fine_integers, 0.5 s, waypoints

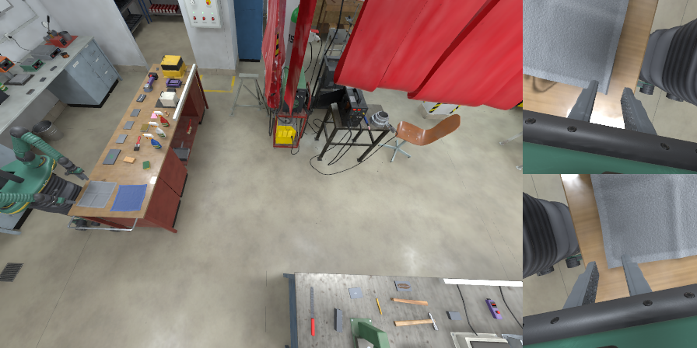R 392 -129 127, 1 20 -98, 100 -1 1, 36. L 393 120 128, 1 -20 -98, -100 1 -1, 36. Base. Camera 2165 -641 1745, 0 48 -88, 100 3 2
39157,-12917,12723,-21328,-21107,-2194,3594,39251,11968,12848,21074,-21327,2216,3603,0,0,0

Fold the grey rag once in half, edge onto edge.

50153,-12607,15723,-21284,-21087,-2173,3594,50247,12278,14848,21224,-21599,2709,3603,-9,7,1
